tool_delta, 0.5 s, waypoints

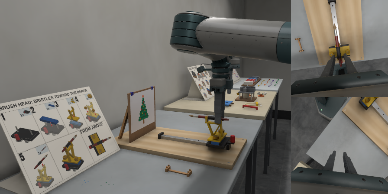R 402 223 1347, 0 100 0, -100 0 -5, 30. L 287 279 1022, 0 100 0, 50 0 87, 36. Base. Camera 1214, 0 18 98, 100 3 0

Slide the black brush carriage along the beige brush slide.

R500500500500500500501 L448501563500500500500 B500500500
